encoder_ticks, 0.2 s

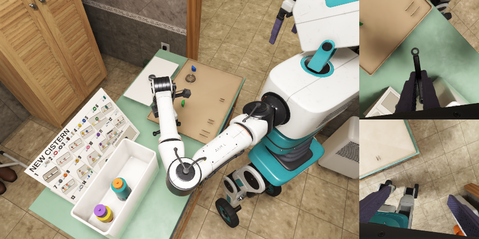R joints 122 48 -84 115 123 -107 73, 335 -191 1179, 0 0 -100, 0 -100 0, 128. L joints 72 102 -65 124 -82 94 -73, 292 443 1010, 0 -1 -100, -99 12 0, 11. Torso joints 398. Base. Camera -174 673 1849, 47 -29 -83, -54 -84 0
3436,2595,1093,3357,3450,836,2881,128,2864,3205,1314,3463,1114,3115,1216,11,398,0,0,2048

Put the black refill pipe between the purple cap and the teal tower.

3436,2594,1093,3357,3450,835,2881,128,2907,3281,1283,3417,1127,3134,1171,0,397,0,0,2048
